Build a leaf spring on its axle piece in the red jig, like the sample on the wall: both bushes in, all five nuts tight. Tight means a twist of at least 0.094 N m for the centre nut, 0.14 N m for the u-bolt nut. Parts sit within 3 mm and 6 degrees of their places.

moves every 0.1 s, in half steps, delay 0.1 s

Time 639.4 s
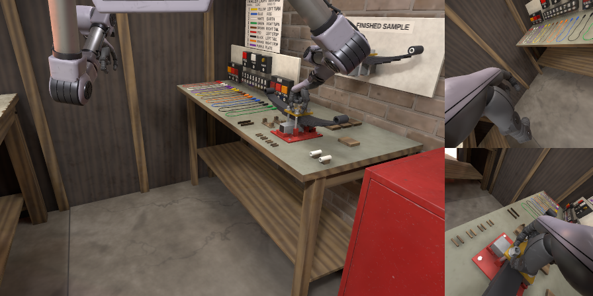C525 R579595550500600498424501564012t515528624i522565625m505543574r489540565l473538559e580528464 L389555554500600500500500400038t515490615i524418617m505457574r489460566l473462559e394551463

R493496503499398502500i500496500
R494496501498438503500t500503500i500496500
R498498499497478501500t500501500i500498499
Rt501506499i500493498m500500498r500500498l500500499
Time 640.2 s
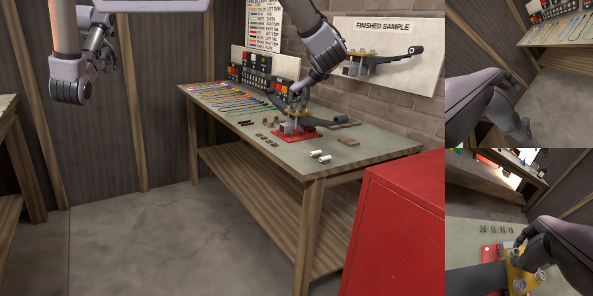C525 R579594550500600497409501541005t514532624i522560625m505543571r489540563l473538557e579528466 L389555555500600500500500400038t515490615i524418617m505457574r489460566l473462559e394551463

R502500497502612501500t503512496i499488496m500500497l500500498
R499502497502606501500t503512496m500500497r500500497l500500498
R499502497503604499500t503513496i499487495m500500497l500500498
R499500497503602499500m500500497r500501497l500501498
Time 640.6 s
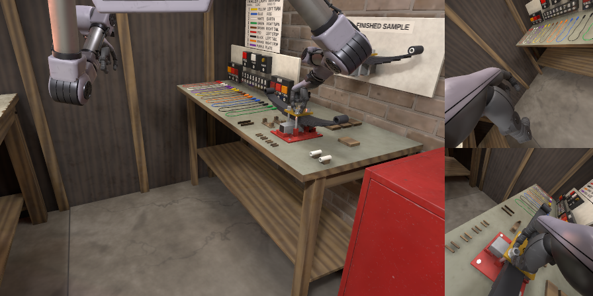C525 R579594550498600498465501594004t514533623i522559625m505543567r489540560l473538555e579529449 L389555554500600500500500400038t515490615i524418617m505457574r489460566l473462559e394551463

R499502497503606499500m500500497l500501498
R499502497503610499500
R498502496501620498500m500501498r500501499l500501498
R498500496499626497500
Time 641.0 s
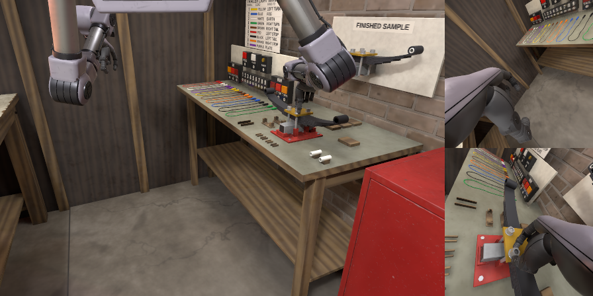C525 R579595549497600500529501596004t513533624i522559625m505544564r488541557l473539553e568538445 L389555554500600500500500400038t515490615i524418617m505457574r489460566l473462559e394551463

R498502496499626497500
R495502497499628497500t504513497r500501499l500501499
R494502498498628496500
R493500500497608498500t502508498i499493498
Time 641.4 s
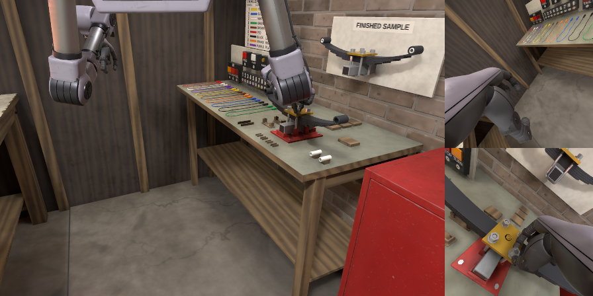C525 R579595548498600503596501527004t514533624i522559625m505544563r488542556l472540551e542550461 L389555554500600500500500400038t515490615i524418617m505457574r489460566l473462559e394551463

R494500501497566498500t500501500i500499500r500499501l500499500
R498500499498506499500t500499500i500501500
R501502498498440499500
R503502499498396499500t500499499i500500499
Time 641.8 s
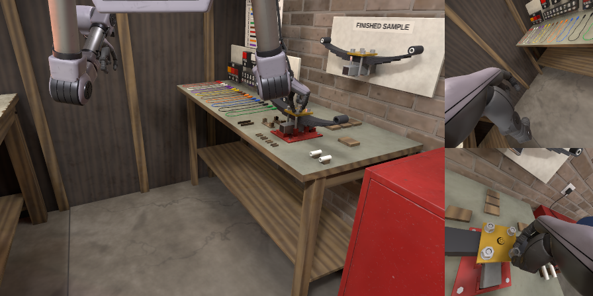C525 R578594549500600503600500497006t513532624i522561625m505544563r488542557l472539551e539550465 L389555555500600500500500400038t515490615i524418617m505457574r489460566l473462559e394551463

R504500500500376500500t500499500i500501500
R503498502502372501500t500497500i500502500
R502498504502374501500i500502500
R501500503502374501500
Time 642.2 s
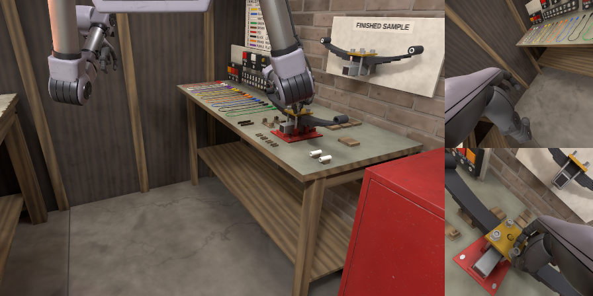C525 R579595549499600500567500574009t513529624i522563625m505544563r488542557l472539551e557544447 L389555554500600500500500400038t515490615i524418617m505457574r489460566l473462559e394551463

R502500504502382501500m500500501r500500501l500500501
R502500504501386503500t501500500i500501500m500499505r500499504l500499504
R502498504501392503500t501499500i500502500m500500506r500499505l501498505
R500498504501400503500m500500506r500499506l500498505
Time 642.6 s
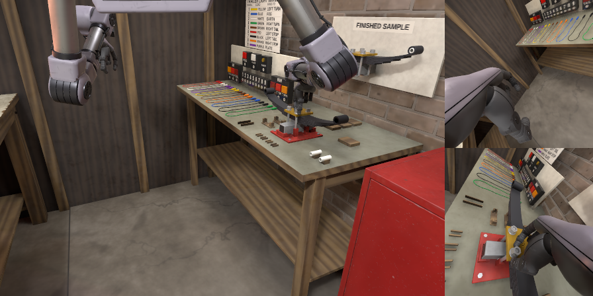C525 R579595549499600499491501600011t514529624i522564625m505544566r488541559l473538553e577531447 L389555554500600500500500400038t515490615i524418617m505457574r489460566l473462559e394551463

R498498503501396503500m500500506r500499505l500500505
R498498503501392503500
R496496502501386503500t501502501i500500501m500500504r500500502l500500503
R493496503498380503500t501504501i500497501m500500502
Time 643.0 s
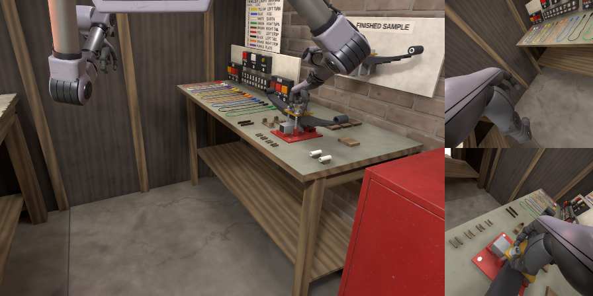C525 R579595550500600499426501568012t514528624i522565625m505544573r489540565l473538559e581528462 L389555554500600500500500400038t515490615i524418617m505457574r489460566l473462559e394551463

R492496505498388503500t501505500r500500501
R493494503498428503500t500505500i499494500
Rt500504499i499496499
Rt501509497i500492497m500500498r500500498l500501498
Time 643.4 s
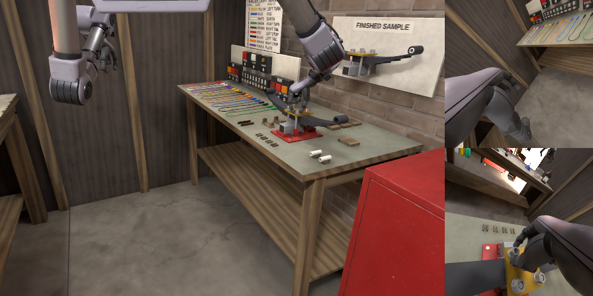C525 R578594550499600499401500512007t515531625i522562626m505544574r489540566l473537560e574530479 L389555555500600500500500400038t515490615i524418617m505457574r489460566l473462559e394551463

Rt502509497m500500497r500500497l500500497
Rt502506498i500495498m500500497
Rm500500497r500500497l500500498
Rm500500497r500500497l500500498
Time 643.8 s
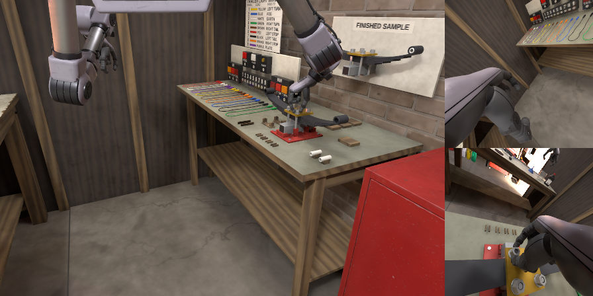C525 R578595550500600498401500512005t514533624i522561625m505544571r489540563l473537557e574530479 L389555554500600500500500400038t515490615i524418617m505457574r489460566l473462559e394551463

Rm500500497l500500498
R500500500500514500500m500500497r500501497l500500498
R503500499501560498500m500500497l500501498
R506500499501602498500
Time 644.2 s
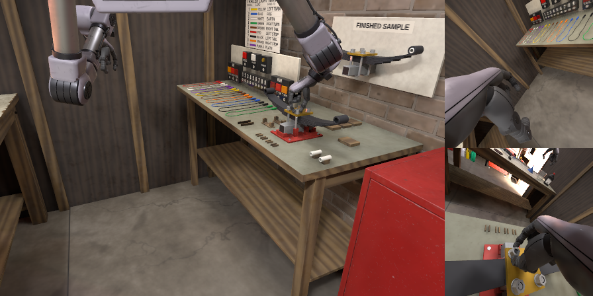C525 R578595550500600498402500519005t514532624i522560625m505544567r489540560l473537554e576529474 L389555555500600500500500400038t515490615i524418617m505457574r489460566l473462559e394551463

R503500495500616500500t502507498i500495498m500501498r500501499
R501500498502610501500t502509498i499493498m500501498r500501498l500501499
R501500498502608501500t502510497i499491497m500501498l500501498
R501500498504604500500t502511497i499490497m500500498r500501498
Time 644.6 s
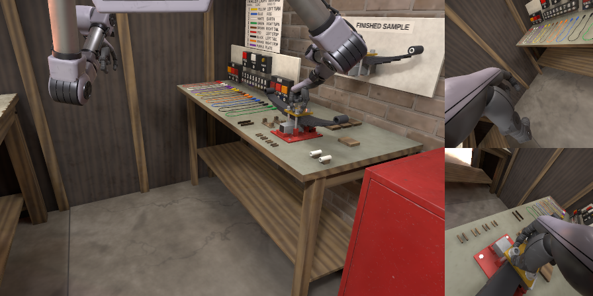C525 R579595550499600497445502583005t514533624i522561625m505545565r488542558l473539553e581527453 L389555554500600500500500400038t515490615i524418617m505457574r489460566l473462559e394551463

R498500499504604500500t503512497i499488496
R498500499503608499500t503513496l500501499
R499500497501610498500
R499500497501616498500
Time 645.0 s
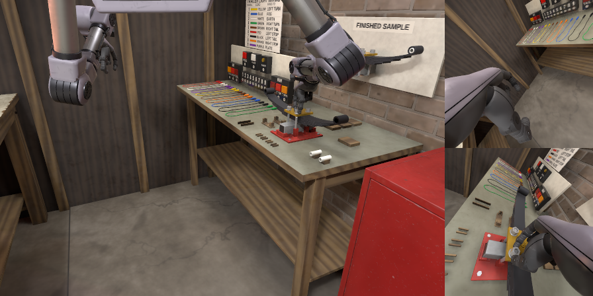C525 R579595549497600499516501599004t514534624i522560625m505545563r488543556l472540551e568537445 L389555554500600500500500400038t515490615i524418617m505457574r489460566l473462559e394551463

R499500497502624497500
R498500499499628497500
R496500500499628497500
R496500500498628496500
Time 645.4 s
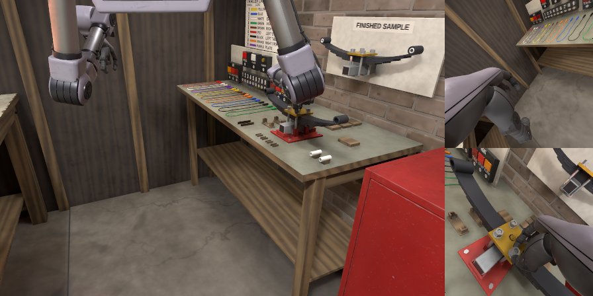C525 R579595549497600502586501551004t514534624i522560625m505545563r488543556l472540551e546549455 L389555554500600500500500400038t515490615i524418617m505457574r489460566l473462559e394551463

R493500500498614496500t502509498i499491497
R494498501497576498500t501502499i500497499
R497500501498518499500t500499500i500501500
R503500499498452499500
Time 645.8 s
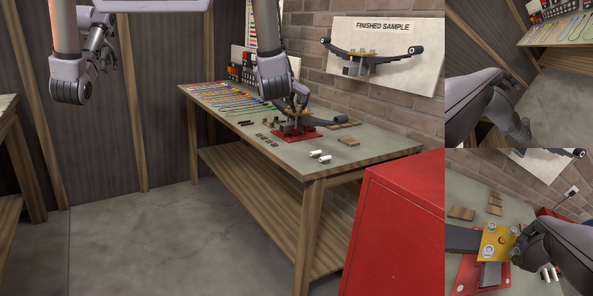C525 R578595549500600503599500489005t513533624i522561625m505545563r488543556l472540551e538550469 L389555555500600500500500400038t515490615i524418617m505457574r489460566l473462559e394551463

R503500499498402499500t501499500i500501500
R506500499498380499500t501499500i500501500
R503500502500374500500t500497500i500503500
R502498504502374501500t500497500
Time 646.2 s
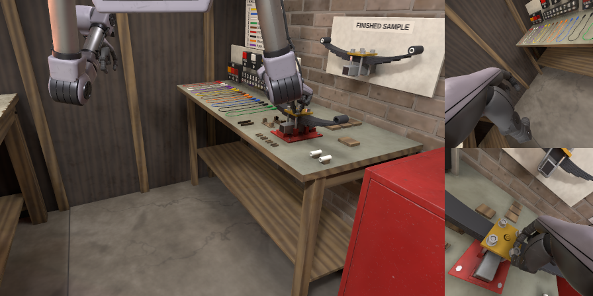C525 R579595549499600501590500544007t514532624i522563625m505545563r488543556l472540551e545549456 L389555554500600500500500400038t515490615i524418617m505457574r489460566l473462559e394551463

R501498503502374501500
R501498503502380501500t500498500m500499503r500499502l500499502
R501498503501388503500t501499500m500500506r500499505l500498505
R501498503501392503500m500498507r500497507l501497506
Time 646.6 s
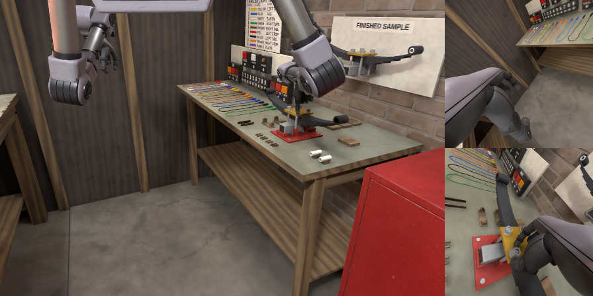C525 R579595549499600499514501599011t514529624i522565625m505544565r488542557l472540552e572534445 L389555554500600500500500400038t515490615i524418617m505457574r489460566l473462559e394551463

R501498506501398503500t501499500m500500506r500498506l500499505
R500498504501398503500m500500505r500499505l500500504
R500498504501392503500
R499496502501390503500t500501500i500499500m500500503l500500502
